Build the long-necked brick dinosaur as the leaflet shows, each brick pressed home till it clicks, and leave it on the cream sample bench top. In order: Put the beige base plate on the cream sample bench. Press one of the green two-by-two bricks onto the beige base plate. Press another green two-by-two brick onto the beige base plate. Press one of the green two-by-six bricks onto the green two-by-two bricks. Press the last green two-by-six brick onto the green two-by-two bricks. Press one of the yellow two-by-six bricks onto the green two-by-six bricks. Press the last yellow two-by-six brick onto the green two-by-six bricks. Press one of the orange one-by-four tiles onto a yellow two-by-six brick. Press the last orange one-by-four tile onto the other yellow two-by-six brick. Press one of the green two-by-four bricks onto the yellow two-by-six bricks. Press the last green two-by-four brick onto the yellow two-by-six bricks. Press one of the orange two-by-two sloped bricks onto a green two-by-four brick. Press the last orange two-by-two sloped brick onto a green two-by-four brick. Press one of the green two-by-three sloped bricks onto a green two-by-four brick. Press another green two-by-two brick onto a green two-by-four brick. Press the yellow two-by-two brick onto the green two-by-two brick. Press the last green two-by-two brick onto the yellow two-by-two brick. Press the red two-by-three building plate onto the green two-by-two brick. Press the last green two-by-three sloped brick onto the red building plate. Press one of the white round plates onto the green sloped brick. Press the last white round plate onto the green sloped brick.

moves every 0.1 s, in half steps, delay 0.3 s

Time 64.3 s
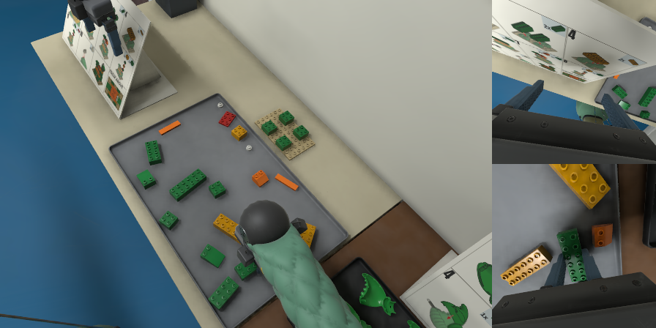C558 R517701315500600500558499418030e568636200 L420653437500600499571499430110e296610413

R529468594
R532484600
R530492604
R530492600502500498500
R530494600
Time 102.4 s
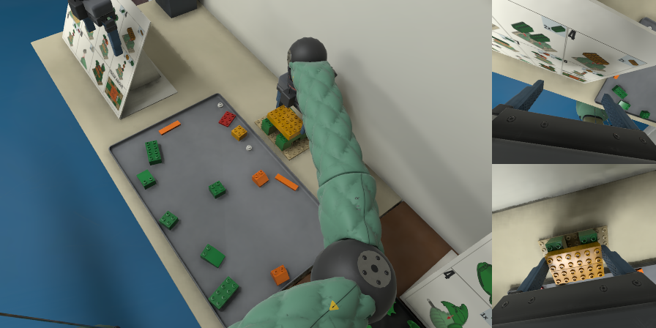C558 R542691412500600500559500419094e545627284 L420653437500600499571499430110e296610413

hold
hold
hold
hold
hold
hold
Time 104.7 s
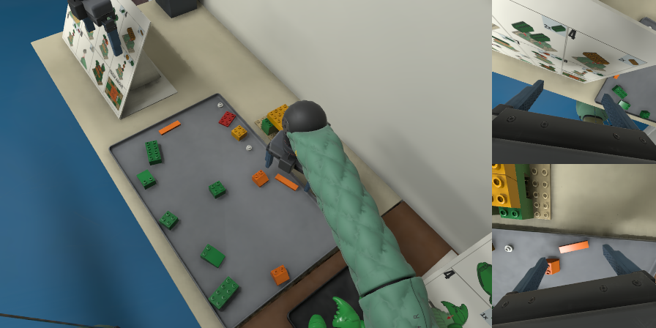C558 R537694367500600500582500442104e564631243 L420653437500600499571499430110e296610413

hold
R500498498500500500474
hold
hold
hold
hold
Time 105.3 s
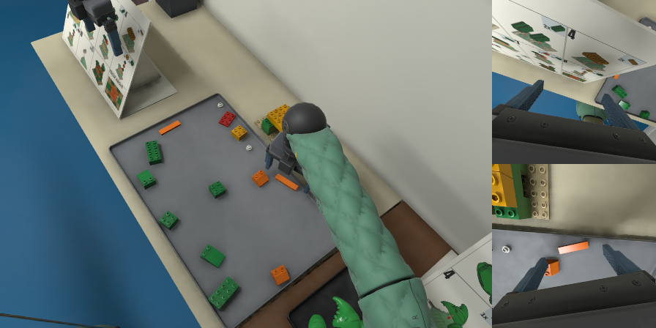C558 R537695367500600500582500442104e564631243 L420653437500600499571499430110e296610413

hold
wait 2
R502512498
R502524498
R499530496500498500500
R500522498
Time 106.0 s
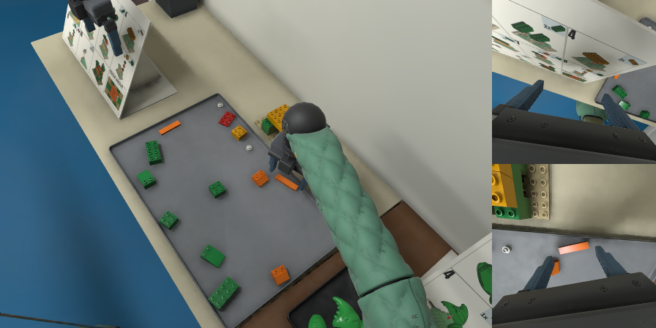C558 R537695367500600500582500442078e564632243 L420653437500600499571499430110e296610413

R500516498
R500508498
hold
hold
hold
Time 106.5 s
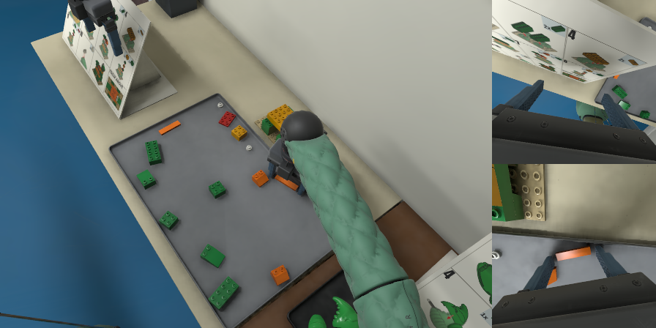C558 R537702367500600500582500443078e563634243 L420653437500600499571499430110e296610413

R500498498500500500460
R500498498500500500460
R499496496502500500460
R499496496502500500490
R502496498500500500490
R502498498500500500490
hold
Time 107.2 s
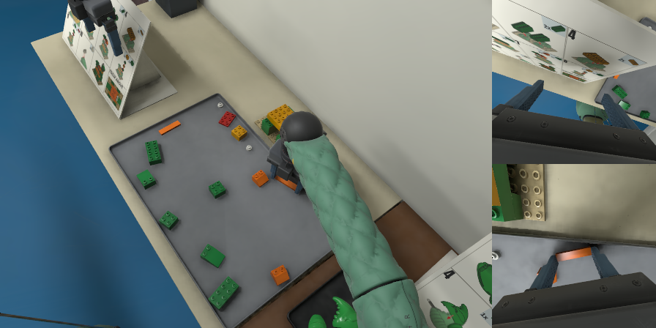C558 R537702367500600500582500443063e563634243 L420653437500600499571499430110e296610413

hold
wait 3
R498474498500502500500
R499450504500506500500
R495434527500512500500
R491440551500516500500
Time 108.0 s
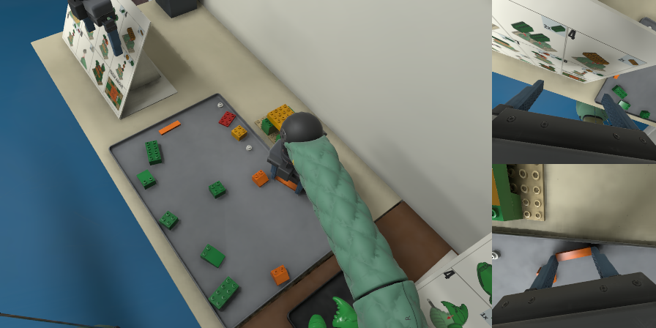C558 R537702367500600500582500443063e563634243 L420653437500600499571499430110e296610413

R487450572500518500500
R489460582500518500500
R491464587500520500500
R491464587502520500500
R490466585502520500500
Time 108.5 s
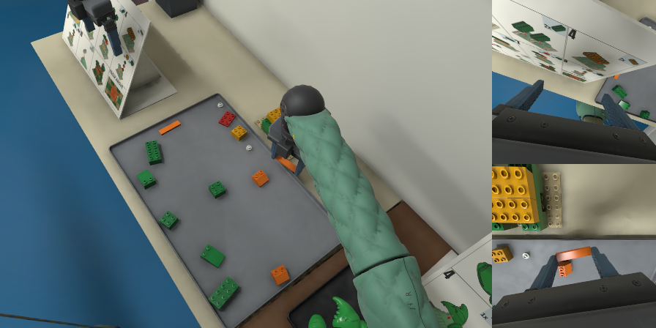C558 R535688379500600500575500434063e560629257 L420653437500600499571499430110e296610413

R489468582502518500500
R492490563502516498500
R495512538502512498500
R499520515
R500514502
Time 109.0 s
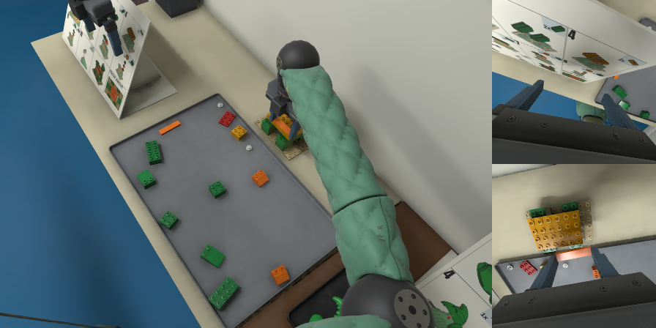C558 R533681400499600500563500423063e553625273 L420653437500600499571499430110e296610413

hold
hold
hold
R500498498
hold
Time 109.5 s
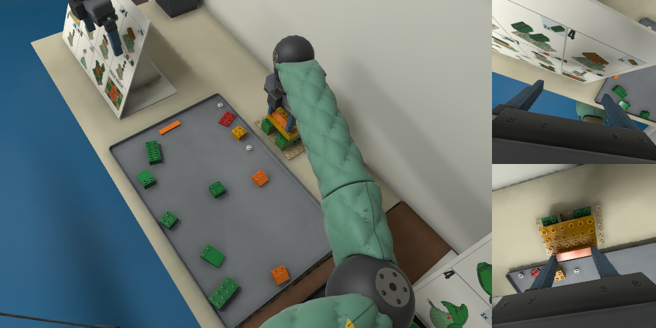C558 R533685405500600500559500419063e550626278 L420653437500600499571499430110e296610413

hold
hold
hold
hold
R499496496
hold
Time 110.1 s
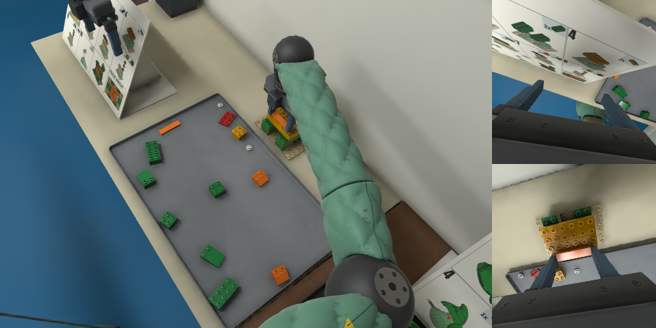C558 R533685405500600500559500419063e549626278 L420653437500600499571499430110e296610413

hold
hold
hold
R500496498
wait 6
R500500498
R500502498
R500504498
R502502498
R499502496
R499502496
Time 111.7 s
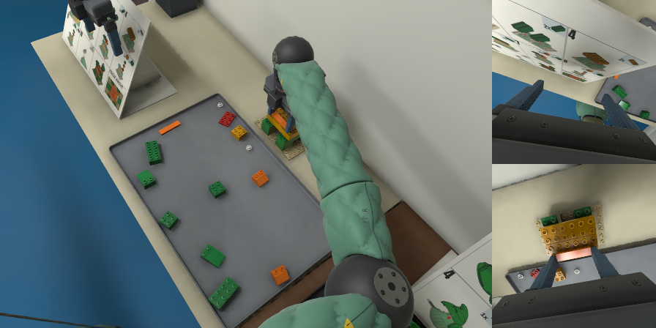C558 R532685405500600500559500419063e549626278 L420653437500600499571499430110e296610413

R499506496
R499510496
hold
hold
R500502498
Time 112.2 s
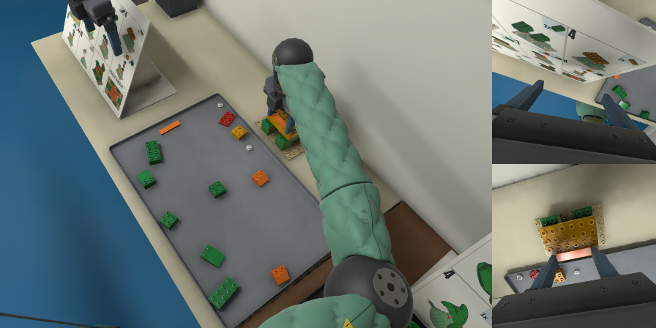C558 R532686405501600500559500419063e549627278 L420652437500600499571499430110e296610413

R500498498
R499496496
hold
hold
hold
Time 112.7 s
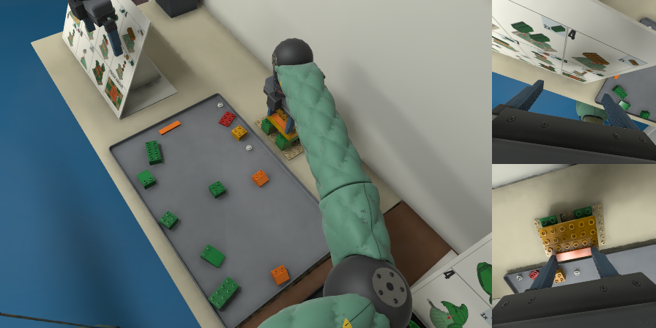C558 R532687405500600500559500419063e549627278 L420653437500600499571499430110e296610413

R500496498500500500514
R500496498500500500510
hold
hold
hold
hold
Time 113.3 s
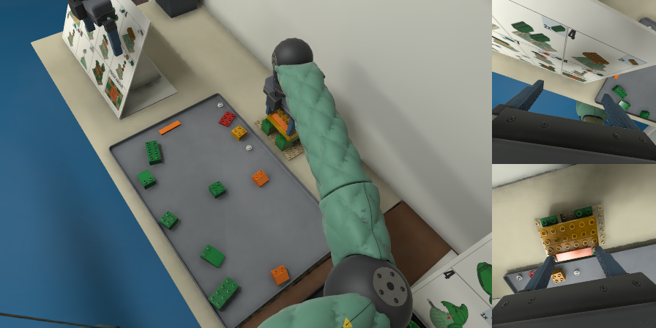C558 R532686405500600500559500419077e549627278 L420653437500600499571499430110e296610413

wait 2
R500490498
R498484500
R491482514
R479488530
R473496540e456510557
R473500538
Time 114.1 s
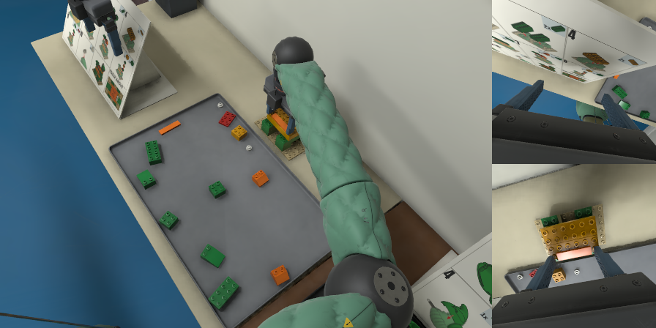C558 R532685406500600500559500419073e549626280 L420653437500600499571499430110e296610413

R484506521
R497508505
R501514496
R499514496
R499516496
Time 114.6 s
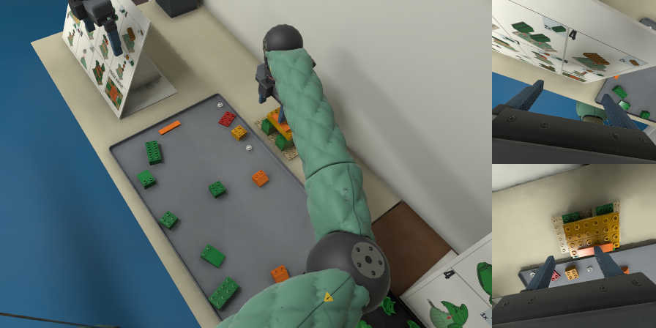C558 R527685414500600499559499419073e543626287 L420653437500600499571499430110e296610413

R500512498500500502500
R500502498
R498492498
R498490498
hold
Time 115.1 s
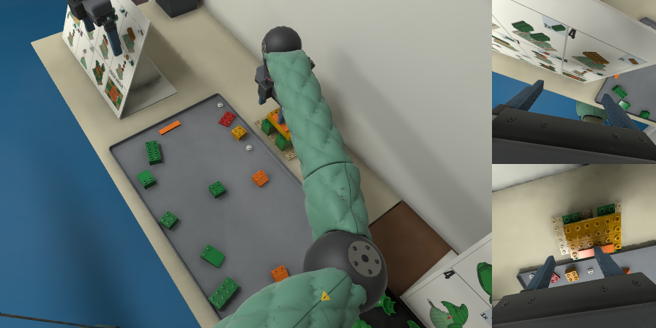C558 R527686414501600499559498419073e542627288 L420653437500600499571499430110e296610413

R499492496
hold
hold
hold
R487480496500500500460
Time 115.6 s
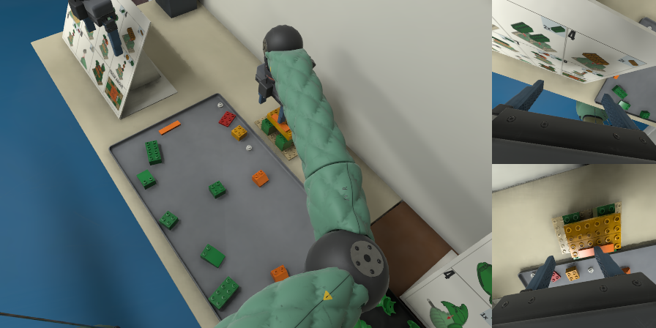C558 R527685414500600500559500419073e543627287 L420653437500600499571499430110e296610413

R470464494500500500460
R440472493500498500460
R413496491500498500464
R396510492500498500500
R395512492
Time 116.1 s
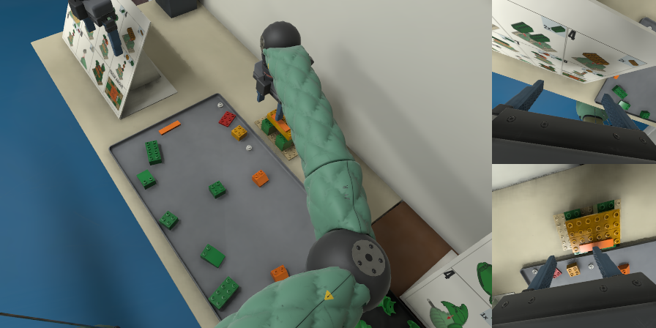C558 R525682414500600500559500419058e543625287 L420653437500600499571499430110e296610413

R396510492500498500500
R398510489
R396510490500498502500
R394512488500498502500e459530532
R392510490e456528535
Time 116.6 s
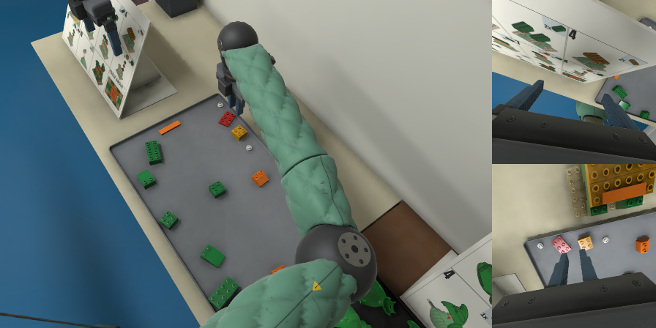C558 R500684412501600500561499420022e539628291 L420653437500600499571499430110e296610413

R392510490500498500500e452526538
R392510490
R400512491500498500500
R425520492
R456528494
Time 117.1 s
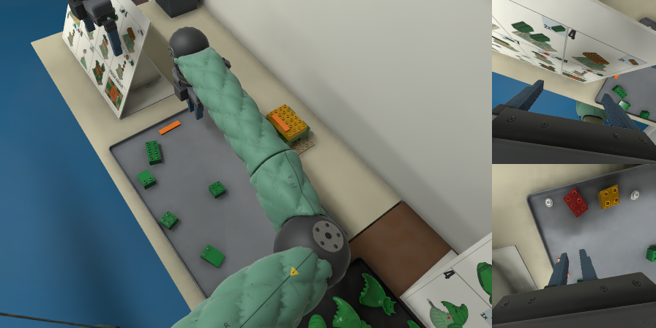C558 R473687411500600500562500421022e532633297 L420653437500600499571499430110e296610413

R481528496
R495518497
R502506498
hold
hold
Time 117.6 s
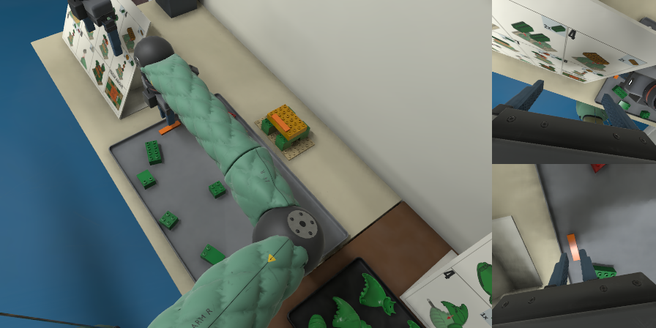C558 R456693409500600500563500422022e525638302 L420653437500600499571499430110e296610413

hold
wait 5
R500512498500498500500
R502524498
R501530496
R499524496
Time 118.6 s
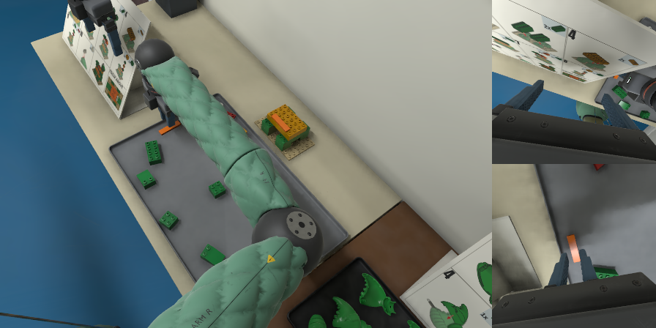C558 R457695410500600500563500422022e525638302 L420653437500600499571499430110e296610413

R499518496
R500508498
R500502498
hold
hold
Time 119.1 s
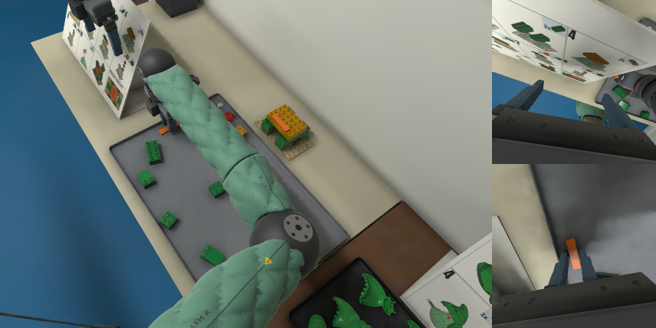C558 R457701409500600499563500423022e524641301 L420653437500600499571499430110e296610413

hold
R502496498500500500478
hold
hold
hold
hold
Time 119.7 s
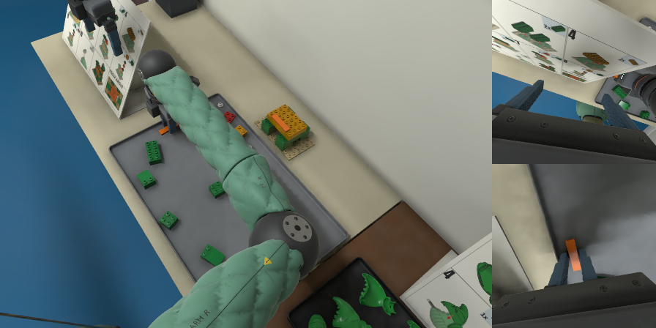C558 R457702409500600499563499423022e524641301 L420653437500600499571499430110e296610413

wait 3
R499476496502504500500
R504456497502510500500e495494507
R520442500500522500500
R539446501498532500500
R559458501500538500500
R569478499500538500500
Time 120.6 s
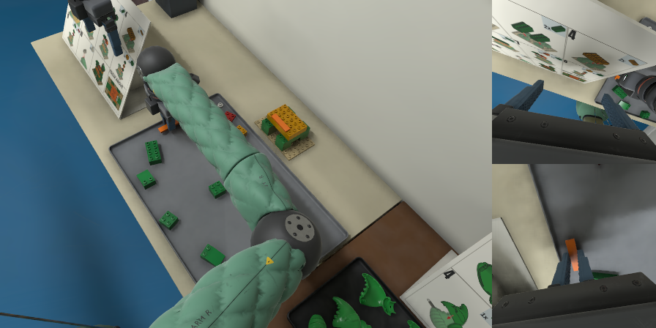C558 R457697410500600500560500420014e525639301 L420653437500600499571499430110e296610413

R577484499500538500500
R580484501500540500500
R576484502502538500500
R576486502502538500500
R578486501500540500500
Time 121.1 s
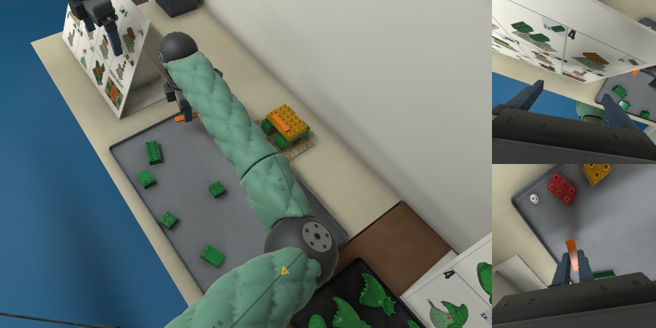C558 R472690410500600499533499406014e530637297 L420653437500600499571499430110e296610413

R577486499500540500500e507504493
R580484501500540500500e506504491
R575486500500538500500
R578482501500538500500
R577484499502538498500
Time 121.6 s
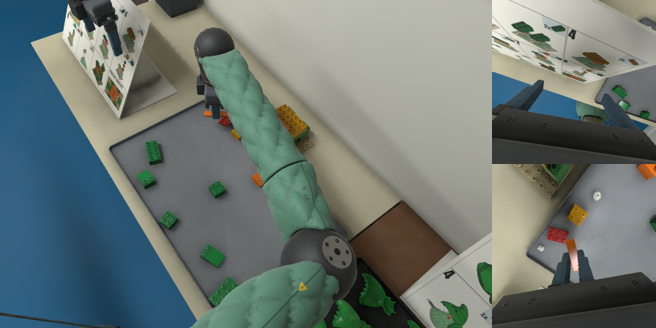C558 R492686411500600500499500400014e536636291 L420653437500600499571499430110e296610413

R575484500502538498500
R577484499500540500500
R577484499500540500500
R577486499500538500500
R577486499500538500500
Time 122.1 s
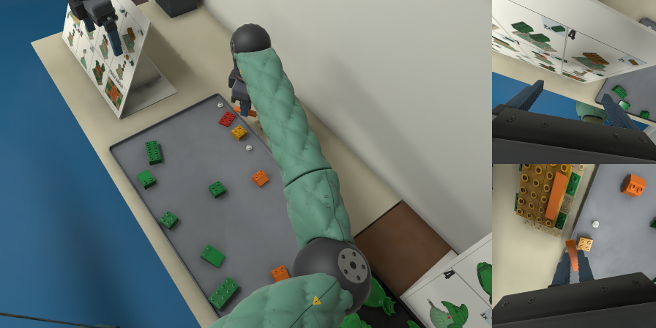C558 R514683412500600500462500408014e541634287 L420653437500600499571499430110e296610413

R577486499500538500500
R577486499502540498500
R573490500502538498500
R553504500502530500500
R531518500500520500500
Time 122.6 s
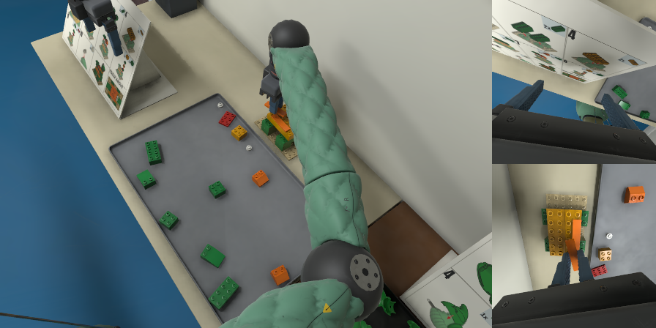C558 R532681413499600499435499424014e543632285 L420653437500600499571499430110e296610413

R512522498500510500500
R504516497e481516518
hold
hold
hold
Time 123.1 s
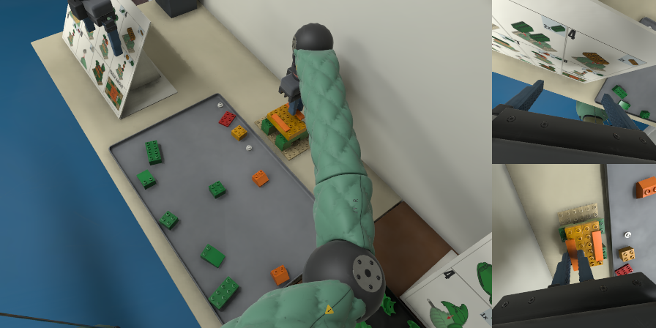C558 R544683413499600500419499441014e543632285 L420653437500600499571499430110e296610413

hold
hold
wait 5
R499500496500502500500
R497504496
R497506496
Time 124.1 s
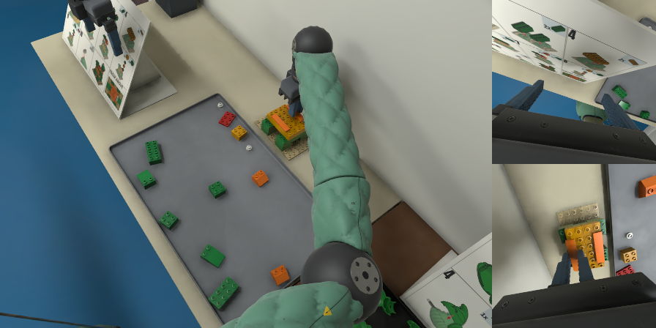C558 R544684413499600500420500441014e542633285 L420653437500600499571499430110e296610413

R500504498
R500502498
R499504496
R499508496
R499510496
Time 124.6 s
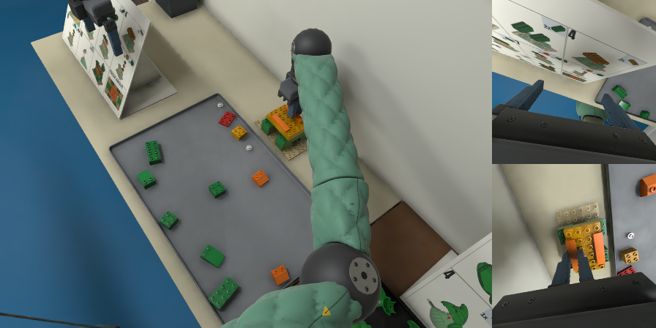C558 R544686413499600500419499441014e542634285 L420653437500600499571499430110e296610413

R499510496
hold
R499502496
R499496496
hold
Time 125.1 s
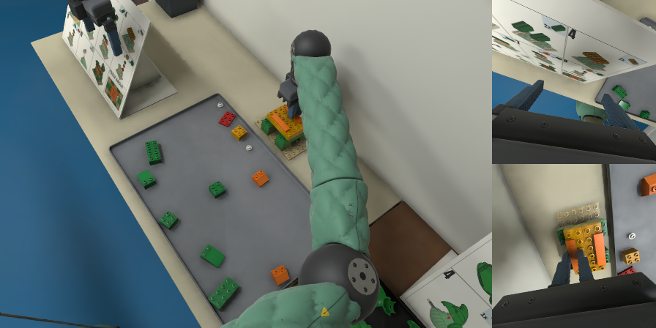C558 R543687413499600500419500441014e542634285 L420653437500600499571499430110e296610413

hold
hold
R500496498502500500515
R500496498500500500513
hold
hold
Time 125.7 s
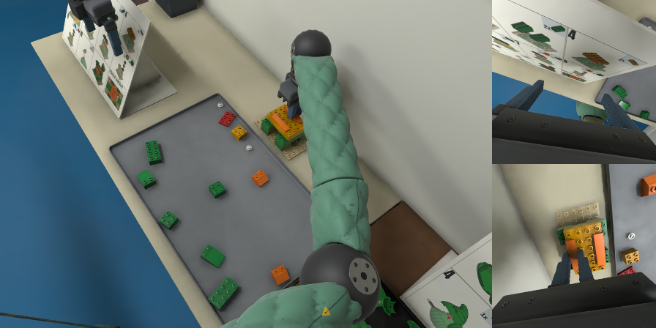C558 R543687413499600500419499441015e542634285 L420653437500600499571499430110e296610413

hold
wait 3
R499490496
R502484500
R514484508
R523492516
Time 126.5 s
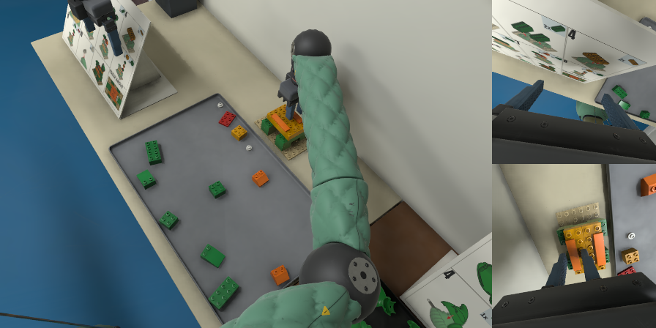C558 R543686413499600500419499441028e542634285 L420653437500600499571499430110e296610413

R521500512
R509506504
R502512498
R499514496
R499514496
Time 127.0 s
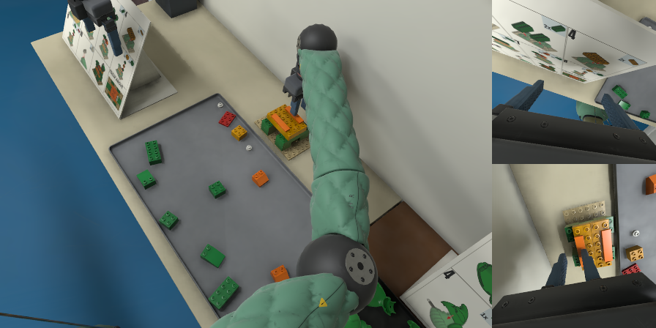C558 R547685416499600499419499441028e541632288 L420653437500600499571499430110e296610413

hold
R499502496
R499492496
R500490498
hold
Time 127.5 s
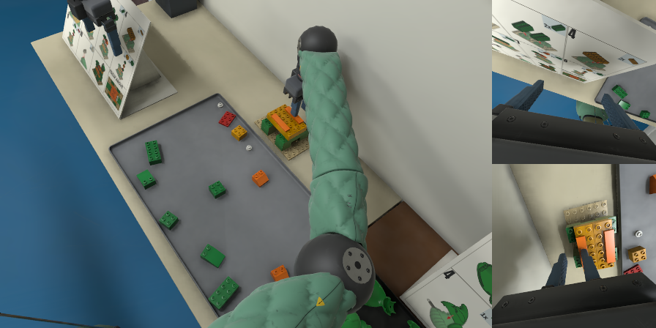C558 R547686416499600500419499441027e540632288 L420652437500600499571499430110e296610413

R499492496
hold
hold
hold
R495478487502506500518
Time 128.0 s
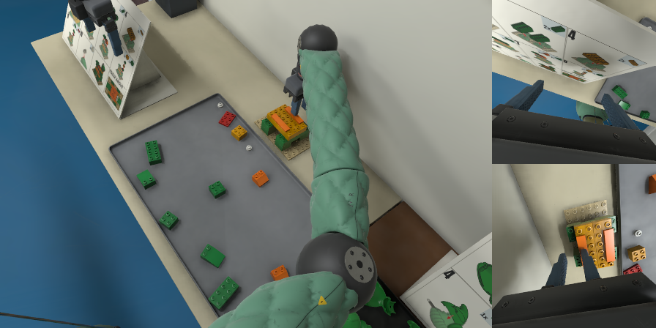C558 R547685416499600500419499441028e541632288 L420653437500600499571499430110e296610413

R488464470502514500500
R478470437500524500500
R464490407500530500500e532540435
R460504390500534500500
R456508388500534502500
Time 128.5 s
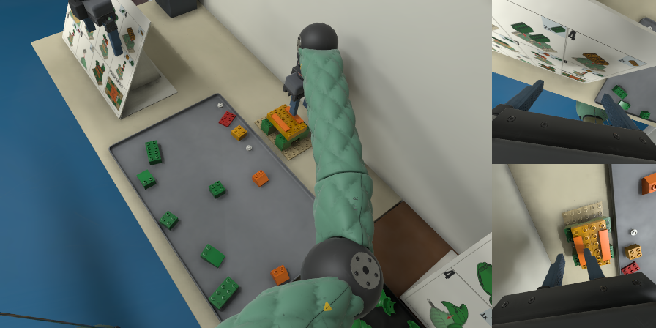C558 R546682413500600501416500445045e543631285 L420653437500600499571499430110e296610413

R456508388498536502500
R456508388498536502500
R458508388498534500500
R458508388498534500500
R456508388498534502500e509542423
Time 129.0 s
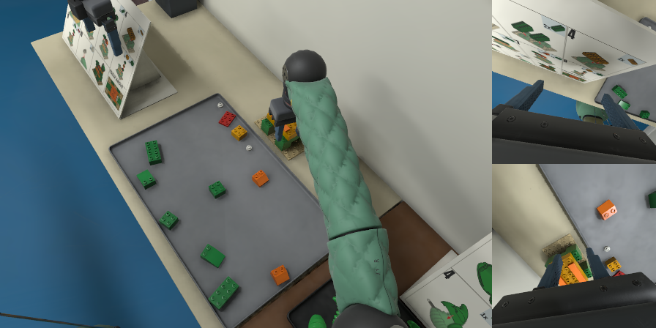C558 R536682388500600501404500471046e554641262 L420652437500600499571499430110e296610413

R456508388498534502500
R458508390498534502500e514516424
R458508390498534500500e522492422
R456510388498536500500e517498421
R456508388498534502500
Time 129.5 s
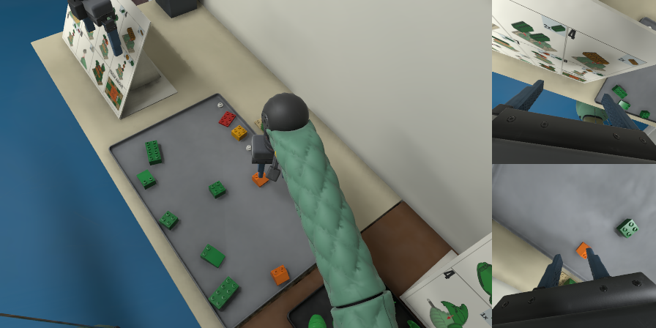C558 R525684360500600501400500501046e559650239 L420653437500600499571499430110e296610413

R456510386500534502500
R457510386500534500500
R456512386498536500500
R456510388498536502500
R458508388498534502500
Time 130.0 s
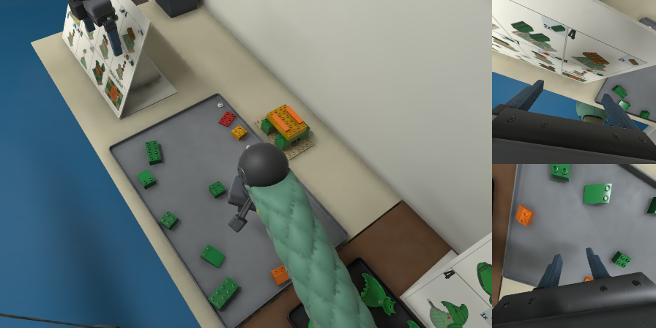C558 R515686333500600501405500530046e562651217 L420653437500600499571499430110e296610413

R461510393498532500500
R470520420498526500500
R480528451500520500500
R492526479
R497518493
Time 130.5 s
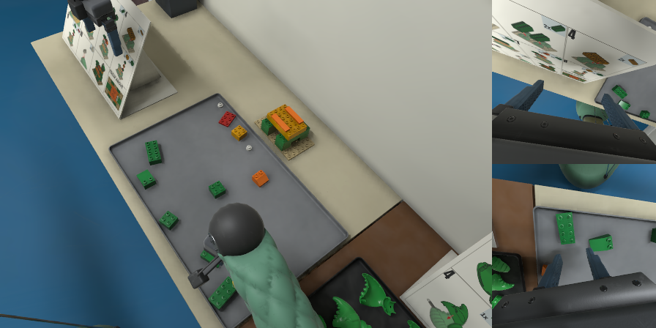C558 R504689305500600501418500558046e561654194 L420652437500600499571499430110e296610413

R500508498
hold
hold
hold
R502510498
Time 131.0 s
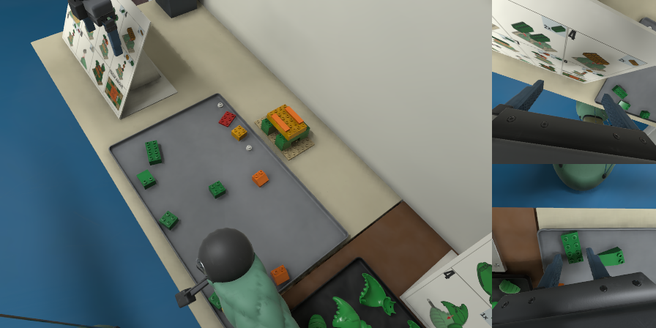C558 R501695299500600501424500565046e559656188 L420653437500600499571499430110e296610413

R502520500500502500500
R502524500
R500518498
R500512498
R500506498
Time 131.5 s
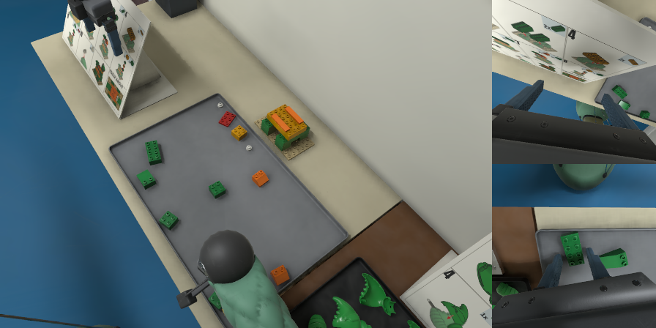C558 R501698299500600500424500565046e558657187 L420653437500600499571499430110e296610413

hold
hold
hold
R500498498500500500460
R500498498500500500460
R500498498500500500461
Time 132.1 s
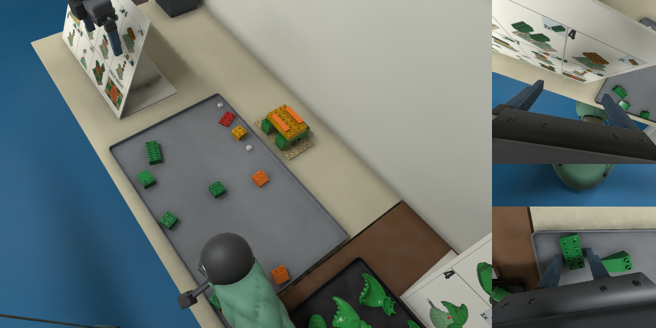C558 R501700299500600500424500565046e558658187 L420653437500600499571499430110e296610413

hold
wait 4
R500474498500496500500
R503450506500492500500
R514440532500482500500
R524450562500472502500
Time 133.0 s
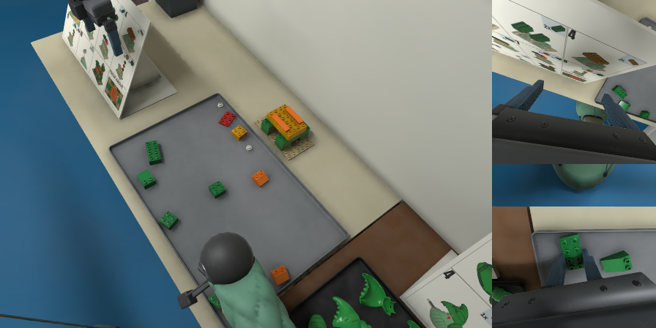C558 R501700299500600500424500565030e558659187 L420653437500600499571499430110e296610413

R533464585500466502500e516480584
R537476597500466500500
R540482600502464500500
R538484601502464500500
R539482598502466500500
